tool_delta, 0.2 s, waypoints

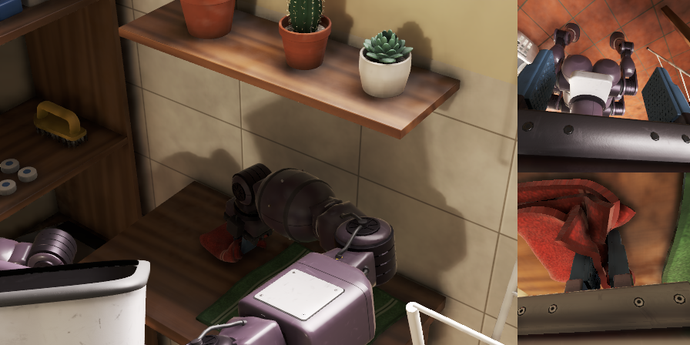R -52 1163 1399, -13 98 15, 68 20 -71, 12. L -359 1088 1073, 0 100 0, 99 0 12, 94. Camera 1988, -1 57 82, 100 2 0

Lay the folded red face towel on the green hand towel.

R501497464499500501495 L500500499500500500500
